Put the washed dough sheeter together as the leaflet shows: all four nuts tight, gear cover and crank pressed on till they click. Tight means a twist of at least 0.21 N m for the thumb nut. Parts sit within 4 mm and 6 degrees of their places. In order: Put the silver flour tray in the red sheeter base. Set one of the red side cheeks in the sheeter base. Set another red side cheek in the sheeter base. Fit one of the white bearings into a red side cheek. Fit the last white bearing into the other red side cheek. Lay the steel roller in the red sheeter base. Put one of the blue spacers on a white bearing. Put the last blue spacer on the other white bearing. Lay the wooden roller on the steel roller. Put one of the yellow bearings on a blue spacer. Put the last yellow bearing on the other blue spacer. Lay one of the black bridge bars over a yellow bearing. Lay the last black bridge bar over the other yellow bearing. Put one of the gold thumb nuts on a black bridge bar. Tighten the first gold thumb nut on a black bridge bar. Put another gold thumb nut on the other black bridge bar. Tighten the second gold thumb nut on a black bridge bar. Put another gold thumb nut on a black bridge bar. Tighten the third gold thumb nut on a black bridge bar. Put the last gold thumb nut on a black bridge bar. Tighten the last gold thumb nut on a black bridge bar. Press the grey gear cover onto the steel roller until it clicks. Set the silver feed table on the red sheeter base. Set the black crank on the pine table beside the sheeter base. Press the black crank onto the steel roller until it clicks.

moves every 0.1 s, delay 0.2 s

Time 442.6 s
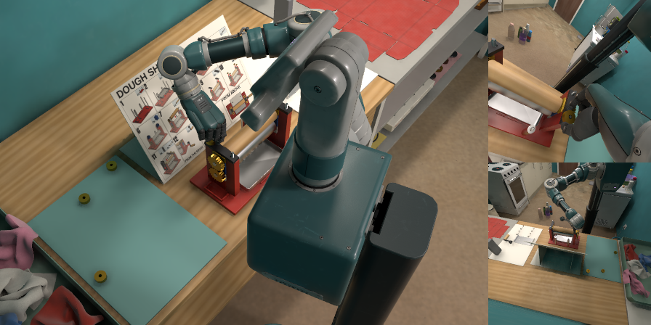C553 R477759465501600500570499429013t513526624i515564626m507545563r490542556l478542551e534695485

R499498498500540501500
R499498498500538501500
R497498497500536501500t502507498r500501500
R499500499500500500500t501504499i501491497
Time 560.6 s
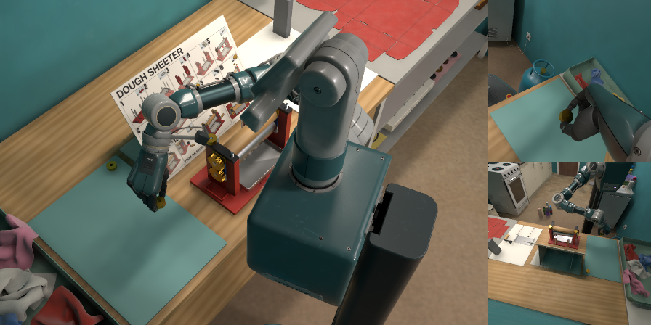C553 R449760418500600501469500405013t515526624i515564625m506545563r490542556l478542551e526716476

R533480522500492500500
R534483522500492499500
R535486523500493499500
R536492525500495499500
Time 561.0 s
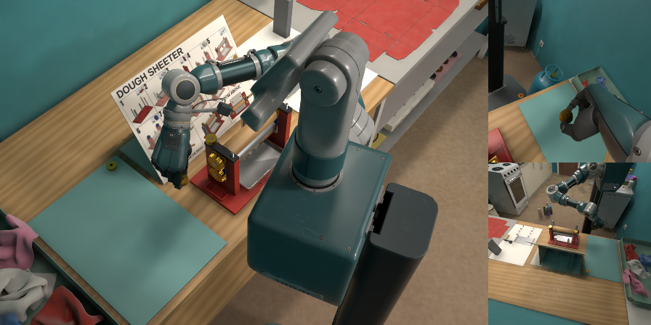C553 R463751428499600501480500402013t515526624i515564625m506545563r490542556l478542551e539706482

R535497528500497500500
R534501530500497500500
R531503529
R527505525500498500500
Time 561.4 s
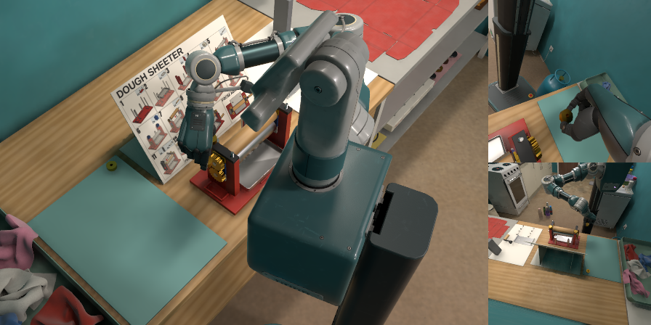C553 R477747439500600500487500401013t515526624i515564625m506545563r490542556l478542551e554695484

R521508519
R515512512500499499500
R509511506
R504506502
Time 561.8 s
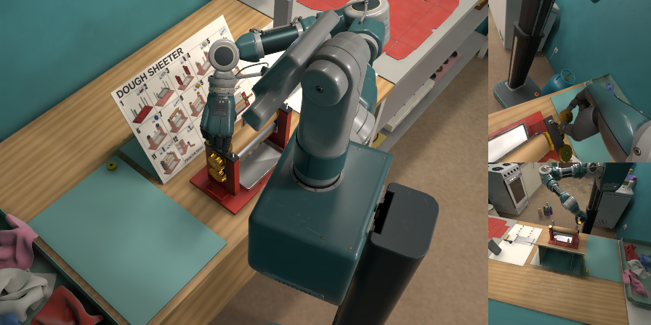C553 R487749449499600500490500401013t515526624i515564625m506545563r490542556l478542551e564684483

hold
hold
hold
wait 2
R501500498
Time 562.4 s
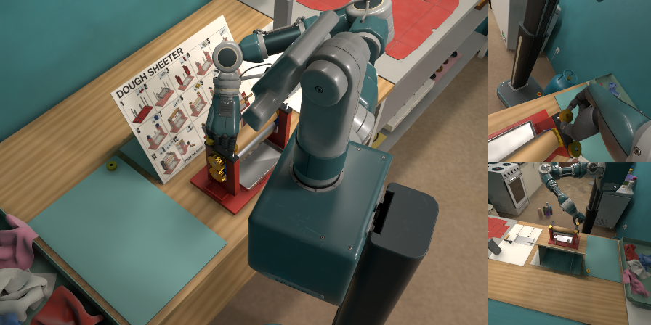C553 R490752452500600500490500400013t515526624i515564625m506545563r490542556l478542551e565683482

hold
R501501498
hold
R501501499
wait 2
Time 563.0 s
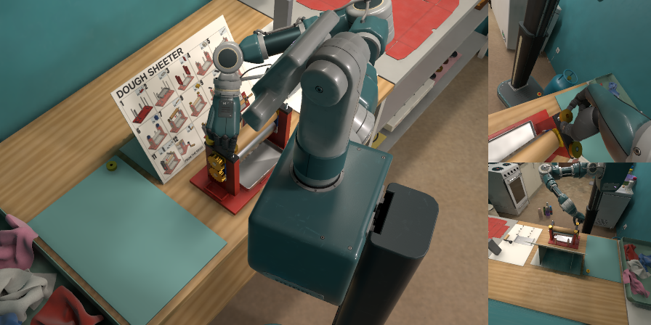C553 R490753452500600500490500400013t515526624i515564625m506545563r490542556l478542551e565683482

R500500498
R500501499
R499501498
R500501498
hold
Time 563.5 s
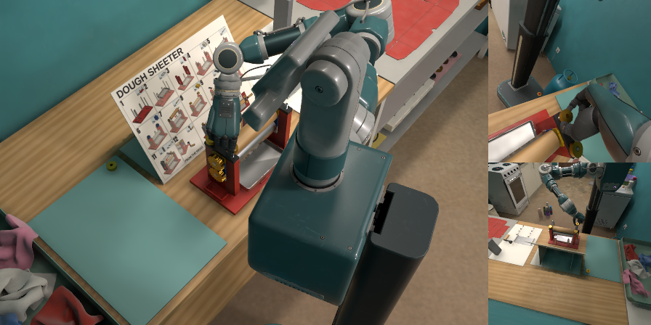C553 R490754452500600500490500400013t515526624i515564625m506545563r490542556l478542551e565683482

R501500498
R501500498
hold
R501501499
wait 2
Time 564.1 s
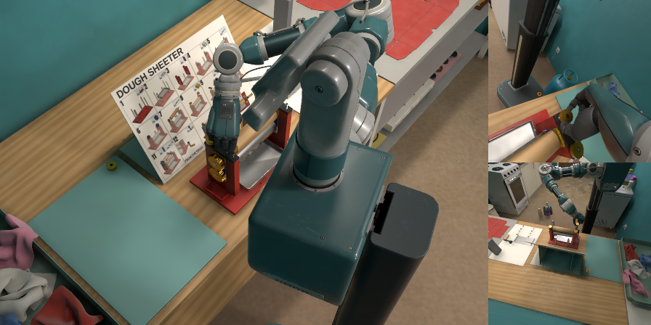C553 R490754452500600500490500400013t515526624i515564625m506545563r490542556l478542551e565684482

R500500499
R500501498
hold
hold
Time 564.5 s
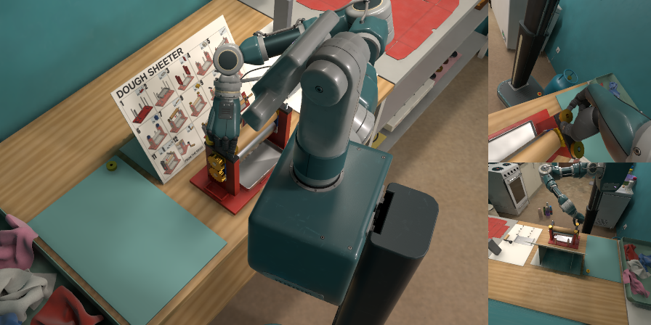C553 R490754452500600500490500400013t515526624i515564625m506545563r490542556l478542551e565684482

R500500499
R500501499
hold
hold
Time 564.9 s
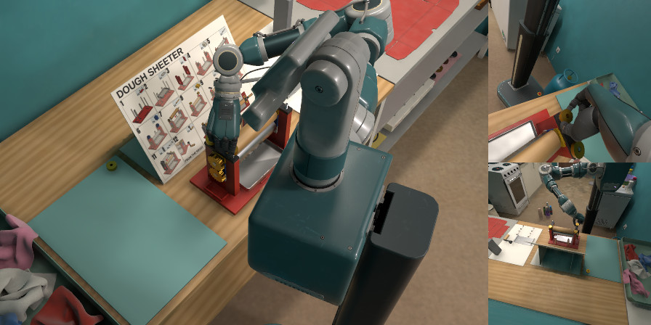C553 R490755452500600500490500400013t515527624i515564625m506545563r490542556l478542551e565684482

R501500498
hold
hold
R500500499
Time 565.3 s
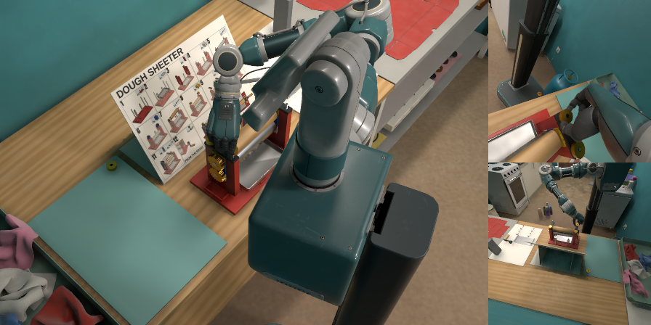C553 R490755452500600500490500400013t515527624i515564625m506545563r490542556l478542551e565684482

hold
hold
hold
R501500499
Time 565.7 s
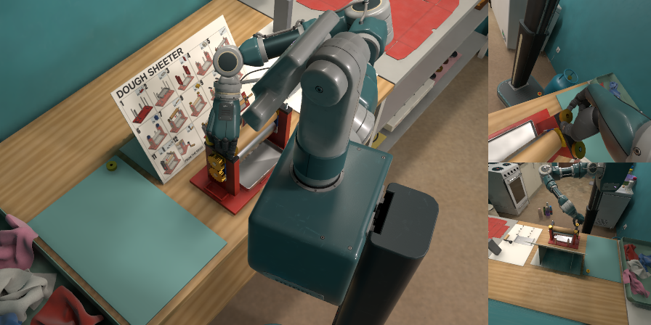C553 R490756452500600500490500400013t515527624i515564625m506545563r490542556l478542551e565684482

R501502499
R500503499
R500503498
R500502498
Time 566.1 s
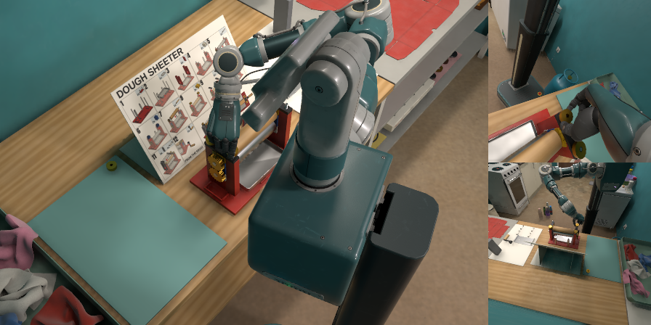C553 R490756452500600500490500400013t515527624i515564625m506545563r490542556l478542551e565684482

R501502498
R500502498
R500502499
R500502499
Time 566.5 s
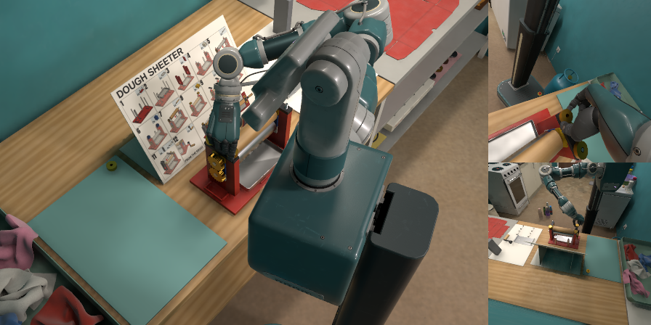C553 R490757452500600500490500400013t515527624i515564625m506545563r490542556l478542551e565685482

R500503498
R500499499
hold
hold
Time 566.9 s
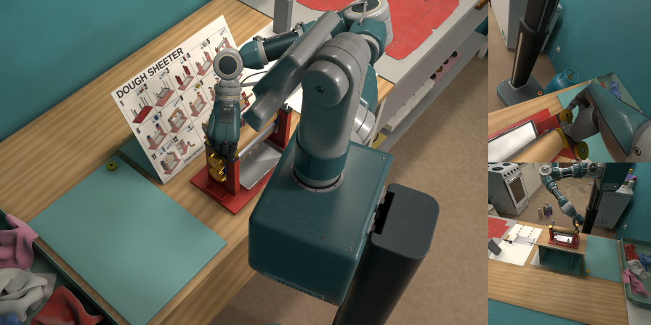C553 R490758452500600500490500400013t515527624i515564625m506545563r490542556l478542551e564685482

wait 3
Rt501506499i501494499m500500501r500500501l500500501
Rt500497500i500503500m500500502r500499502
Rt499495500i501504500m500500503r500499502l500499502
Rt494497500i506503500r500500502l501499502
Rt488501500i512499500m500500502r500500502
Rt484506500i514494500m500500502r500500502l501500502
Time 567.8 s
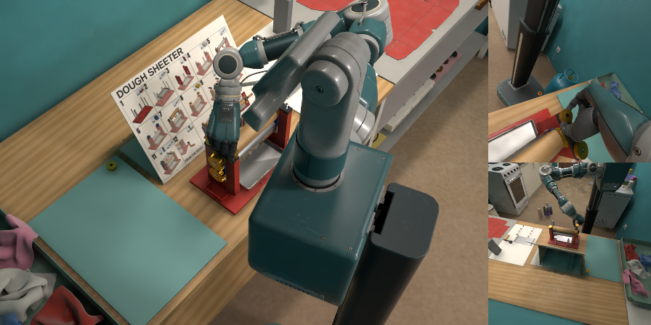C553 R490758452500600500490500400017t515524624i515567625m506545565r490541558l478541552e564685482

Rt488508500i510492500
Rt496509500i503492499m500500502r500500501
Rt504510499i497491498r500500501
Rt508511499i494490497l500500501
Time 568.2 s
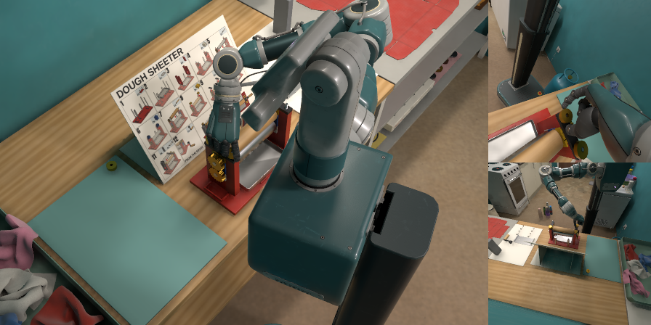C553 R490758452500600500490500400011t499528624i531563626m506545567r490541560l479541555e564685482

Rt509506500
Rt509505500i495492498
Rt509504499i494493497r500500501
Rt510504499i494493497m500500501
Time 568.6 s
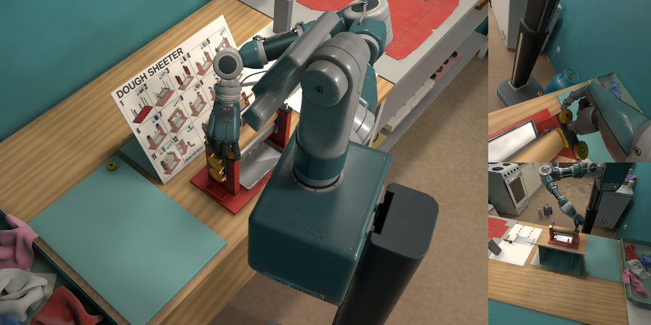C553 R490758452500600500490500400003t500534624i530559625m506545568r490541561l479541556e564685482

Rt511505499i493493497
Rt511506498i493492497
Rt511507498i493492497
Rt511509498i494491497
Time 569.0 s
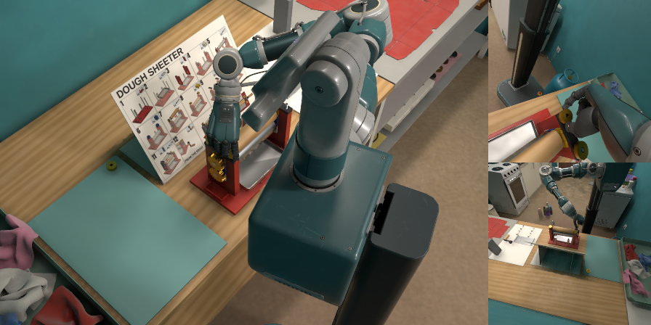C553 R490758452500600500490500400008t504530624i525562626m506545569r490541562l478541556e564685482

hold
Rt504500499i497500499
Rt503497499i499503499
Rt502496500i500504500
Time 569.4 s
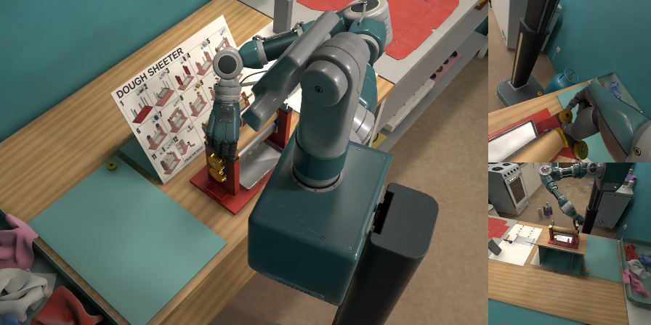C553 R490758452500600500490500400013t512527625i516565626m506545569r490541562l478541556e564685482

Rt498497500i504502500
Rt490500500i509499500
Rt485505500i513495500
Rt486508500i513493500
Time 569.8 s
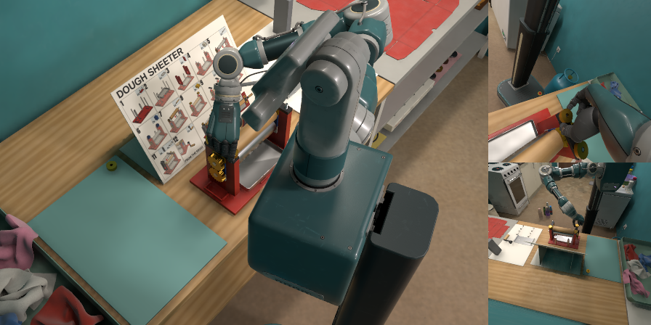C553 R490758452500600500490500400019t514523624i516569625m506545569r490541562l478541556e565685482

Rt493509500i507492500
Rt501509500i499491499
Rt507510499i494490498
Rt508509499i493490497
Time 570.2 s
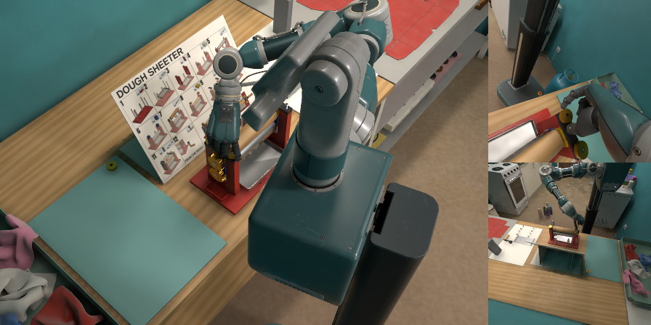C553 R490758452500600500490500400009t498529625i532562625m506545569r490541562l478541556e565685482

Rt509506499i495492497
Rt509505499i495492497
Rt510505499i494493497
Rt511505499i493493497
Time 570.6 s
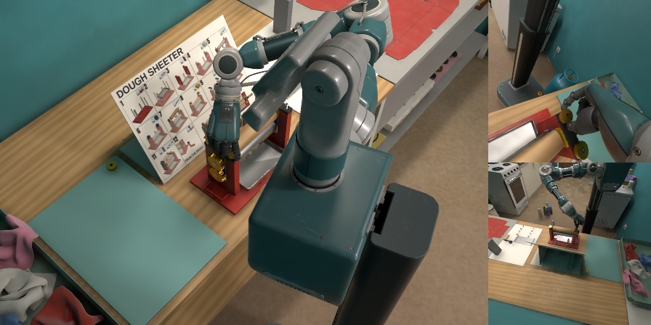C553 R490758452500600500490500400004t500533624i529560626m506545569r490541562l478541556e564685482

Rt512506499i493493497
Rt512507498i493492497
Rt511508498i494491497
Rt510509497i495490497
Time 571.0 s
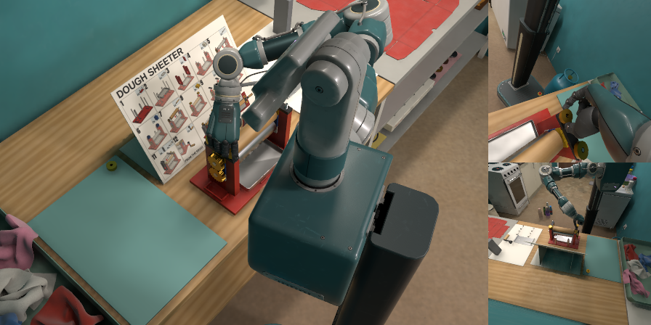C553 R490758452500600500490500400010t506529624i524563626m506545569r490541562l478541556e564685482

hold
Rt503498499i498501499
Rt501495500i499504500
Rt499496500i502503500
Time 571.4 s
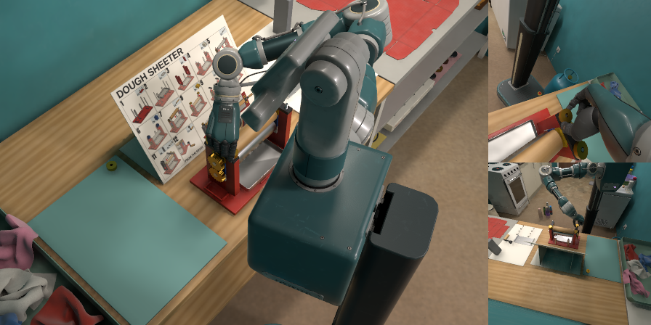C553 R490758452500600500490500400013t514527624i516565626m506545569r490541562l478541556e564685482

Rt493499500i507501500
R500500498t487503500i513497500
Rt485507500i514493500
Rt490508500i509492499
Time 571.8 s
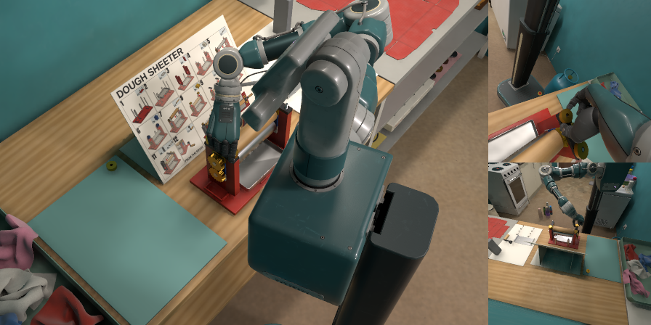C553 R490758452500600500490500400019t512523624i518569626m506545569r490541562l478541556e565685482

Rt498509500i502492499
Rt505510499i496491498
Rt508510499i493489497
Rt509506500i494491498
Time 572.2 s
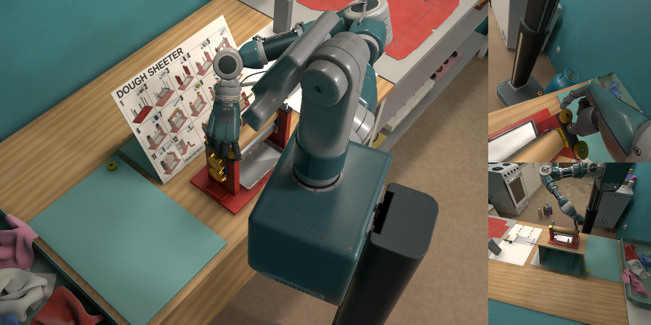C553 R490758452500600500490500400007t498531624i532561625m506545569r490541562l478541556e564685482

Rt509505500i494492498
Rt510504499i494492497
Rt510505499i493492497
Rt511505498i494492496
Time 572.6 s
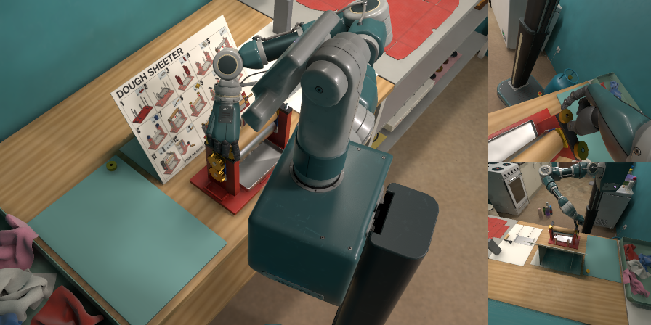C553 R490758452500600500490500400005t501533624i529561626m506545569r490541562l478541556e564685482

Rt511506498i494491496
Rt511507498i494491497
Rt509508498i494490497
Rt508509498
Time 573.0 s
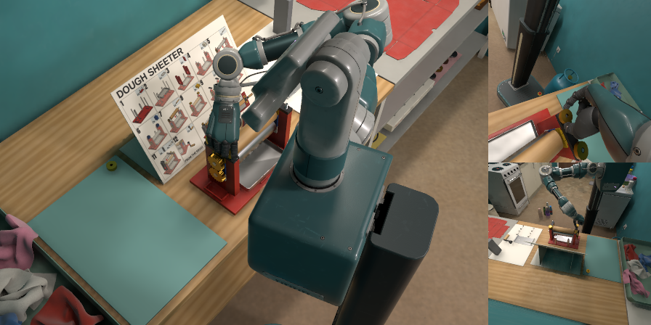C553 R490758452500600500490500400010t507529624i524564626m506545569r490541562l478541556e564685482

Rt503499500i497500500
Rt501496500i499503500
Rt500495500i500503500
Rt496497499i505502499
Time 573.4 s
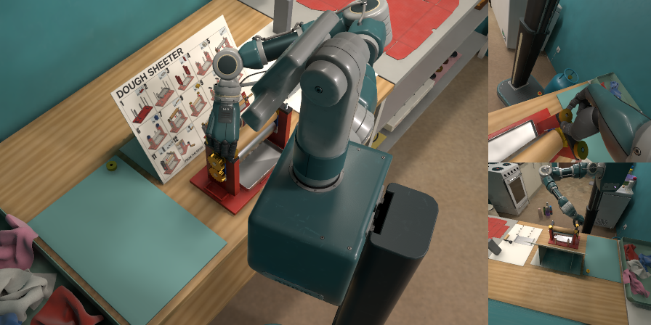C553 R490758452500600500490500400013t515527625i515566626m506545569r490541562l478541556e564685482

Rt489501500i510499500
Rt485506500i514495500
Rt487508500i513493500
Rt495508500i506492499
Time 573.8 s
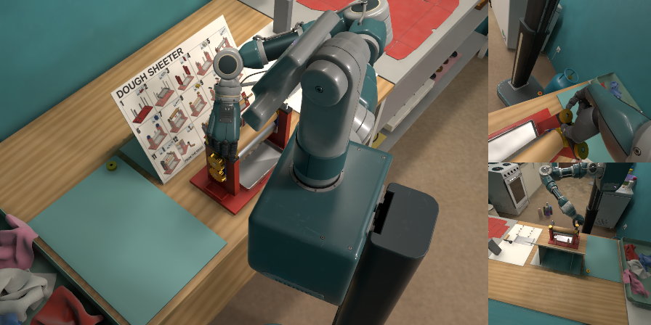C553 R490758452500600500490500400019t510523624i520568625m506545569r490541562l478541556e564685482

Rt503509499i498491498
Rt508510499i493489497
Rt509506500i494492498
hold
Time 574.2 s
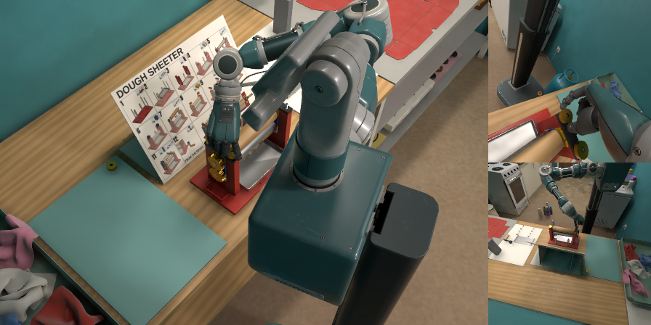C553 R490758452500600500490500400005t499532624i531559625m506545569r490541562l478541556e564685482

Rt509505500i495493498
Rt509505499i494493497
Rt510505498i493493497
Rt511506498i493493497
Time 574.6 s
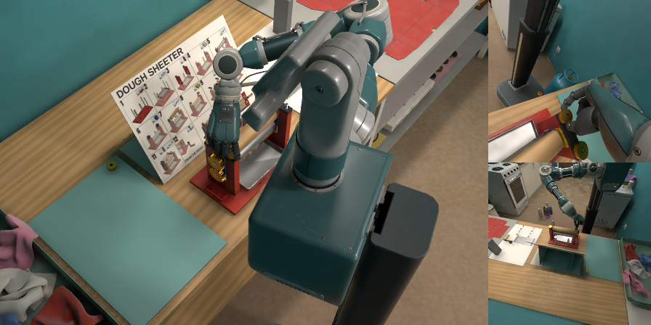C553 R490758452500600500490500400005t503532625i529560626m506545569r490541562l478541556e564685482

Rt511507498i493492497
Rt510508498i494491497
Rt509509497i495491497
Rt504500499i496500499
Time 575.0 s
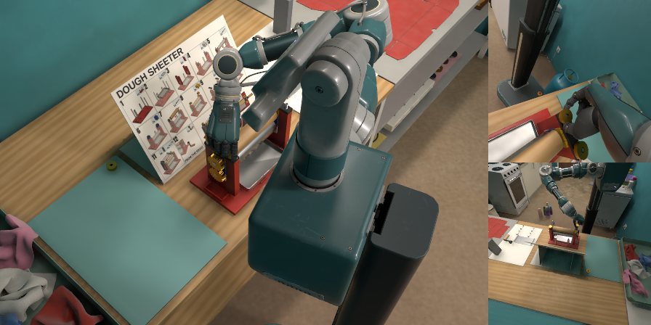C553 R490758452500600500490500400011t508529625i523563626m506545569r490541562l478541556e564685482

Rt502497500i498503500
Rt501496500i500504500
Rt498497500i503503500
Rt491499500i508500500
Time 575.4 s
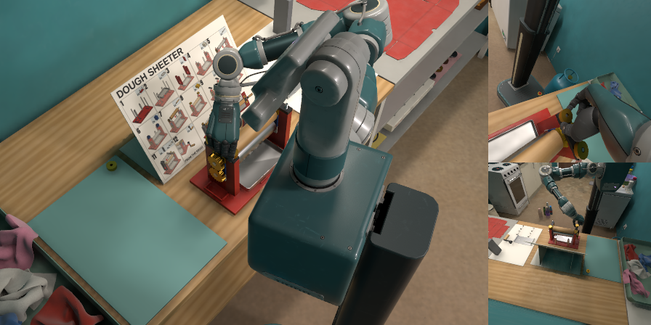C553 R490758452500600500490500400015t515525624i515566625m506545569r490541562l478541556e564685482

Rt486504500i513496500
Rt485508500i513493500
Rt492509500i508492500
Rt500509500i501492499
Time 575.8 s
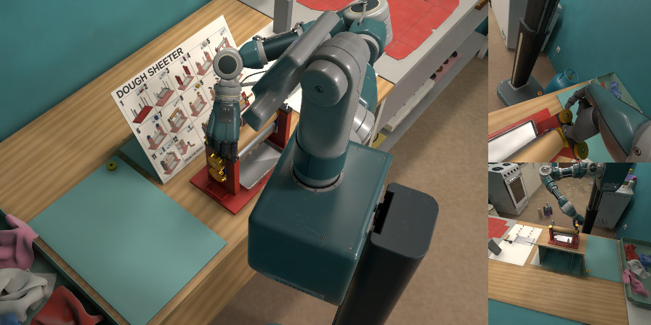C553 R490758452500600500490500400018t506523625i524567626m506545569r490541562l478541556e564685482

Rt507510499i495490498
Rt508510499i493490497
Rt508505500i494492498
Ri495493497
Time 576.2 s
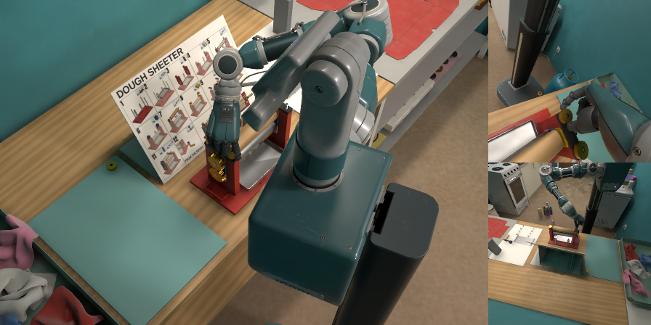C553 R490758452500600500490500400003t500534625i531559625m506545569r490541562l478541556e564685482

Rt510504499i495493497
Rt510505498i494493496
Rt511505498i493493497
Rt511506498i492492497
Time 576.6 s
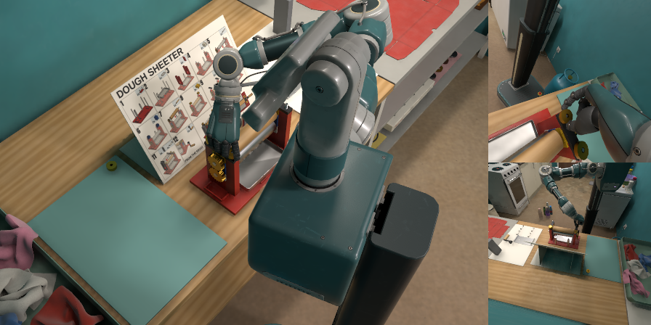C553 R490758452500600500490500400005t502532625i528560626m506545569r490541562l478541556e564685482

Rt511508498i493492497
Rt510509497i495491497
hold
Rt503499500i498501500
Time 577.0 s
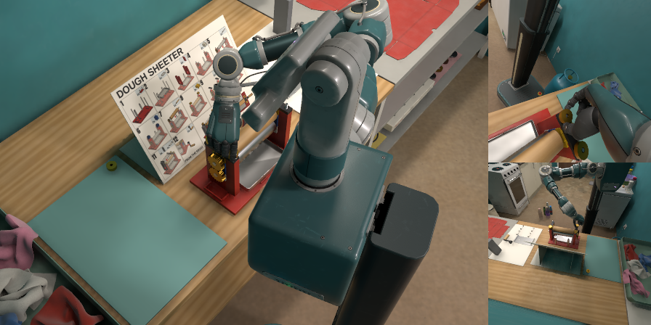C553 R490758452500600500490500400012t509527625i520564626m506545569r490541562l478541556e564685482

Rt501496500i499504500
Rt500496500i501504500
Rt495498500i506502500
Rt488503500i511498500
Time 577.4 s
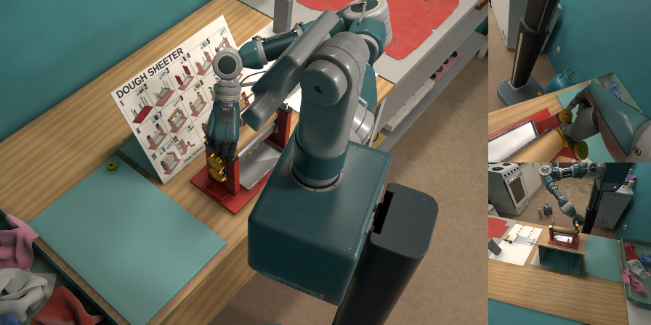C553 R490758452500600500490500400017t514524625i515567626m506545569r490541562l478541556e564685482

Rt485507500i514494500
Rt489509499i511492499
Rt497509499i504492499
Rt504509499i497491498
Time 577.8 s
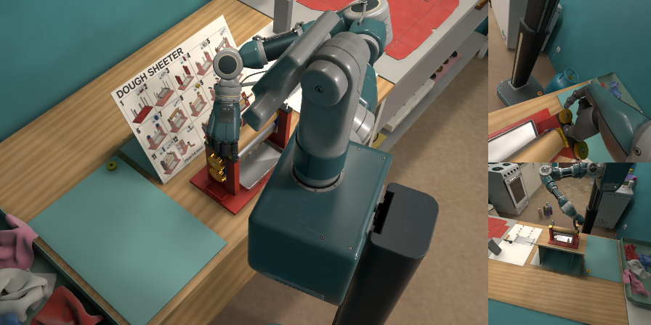C553 R490758452500600500490500400015t503525625i527566626m506545569r490541562l478541556e564685482

Rt507510500i493490498
Rt508506500
Rt509506500i495492498
Rt509505499i495492497
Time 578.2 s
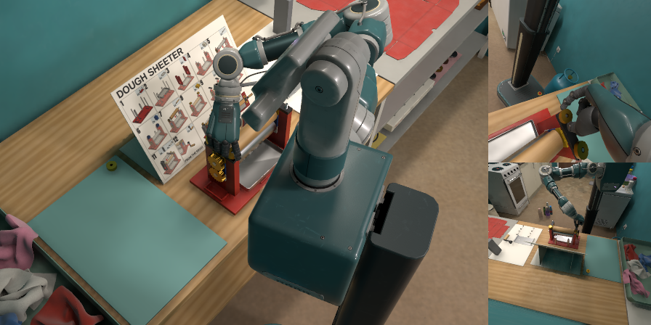C553 R490758452500600500490500400004t500533624i530559625m506545569r490541562l478541556e564685482

Rt510505499i494493497
Rt511506499i493493497
Rt512506498i493493496
Rt512508498i493492497
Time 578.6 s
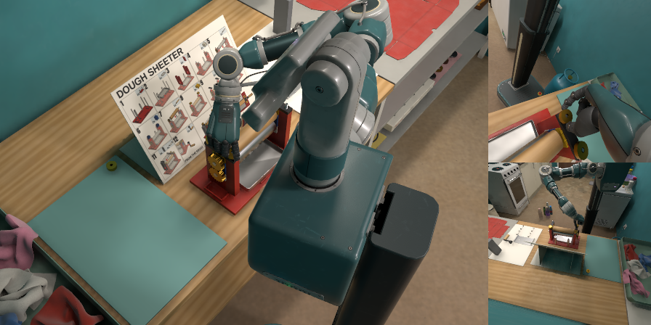C553 R490758452500600500490500400007t503531624i527561626m506545569r490541562l478541556e564685482

Rt511509498i494491497
Rt509510497i496490497
Rt504499500i497500500
Rt502496500i499502500
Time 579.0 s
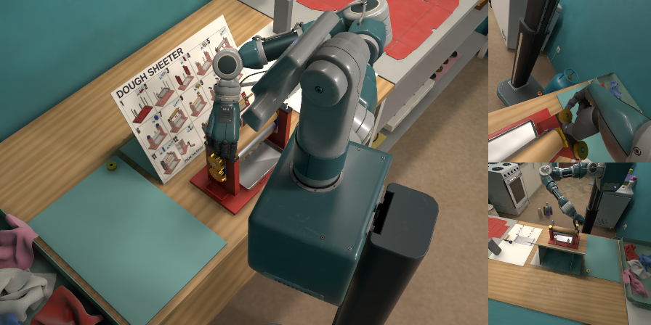C553 R490758452500600500490500400012t510527625i519565626m506545569r490541562l478541556e564685482

Rt501496500i500504500
Rt498497499i504502499
Rt491500500i510500500
Rt486505500i514495500
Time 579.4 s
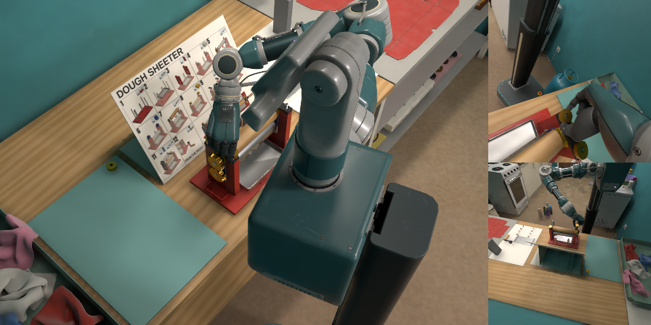C553 R490758452500600500490500400018t514524625i515568626m506545569r490541562l478541556e564685482

Rt486508500i513493500
Rt493509499i506492499
Rt501509500i499491499
Rt507510500i494490498
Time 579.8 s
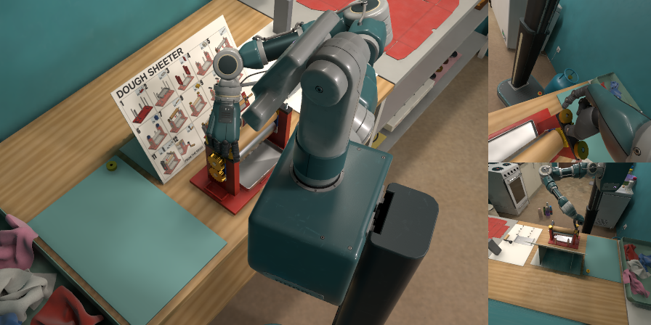C553 R490758452500600500490500400013t501527625i530564626m506545569r490541562l478541556e564685482

Rt508509499i493489497
R500500499t509506500i494492498
Rt509505499i494492497
Rt510504499i494492497
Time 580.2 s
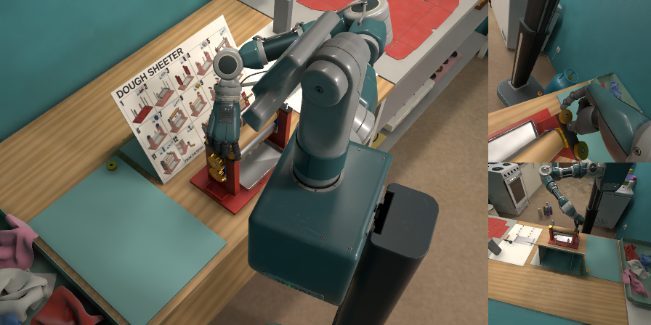C553 R490758452500600500490500400004t500533624i530560626m506545569r490541562l478541556e564685482

Rt510505499i493492497
Rt511506498i493492496
Rt511507498i493492496
Rt511508498i494491497
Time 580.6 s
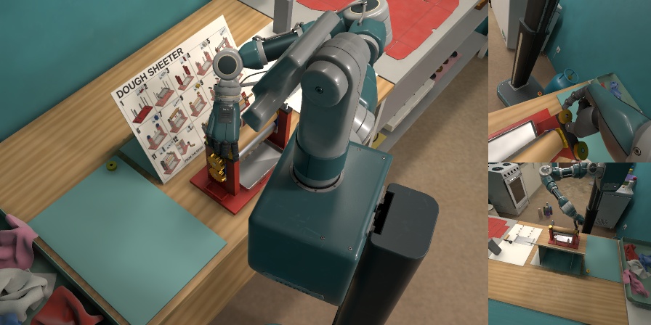C553 R490758452500600500490500400008t504531624i526562626m506545569r490541562l478541556e564685482

Rt510508498i496490497
hold
Rt503497500i498501500
Rt502494500i499504500
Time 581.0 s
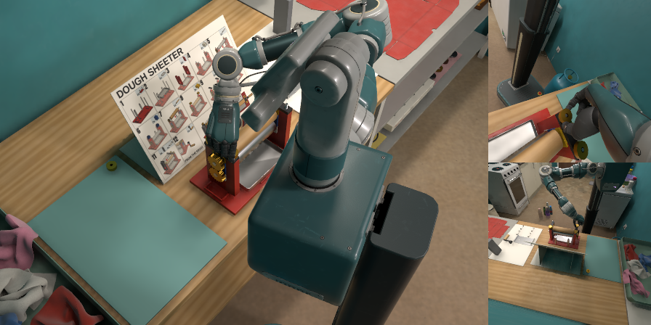C553 R489758452500600500490500400012t512528624i517565626m506545569r490541562l478541556e564685482

Rt500495500i501504500
Rt494498500i507501500
Rt487503500i512497500
Rt485507500i514493500
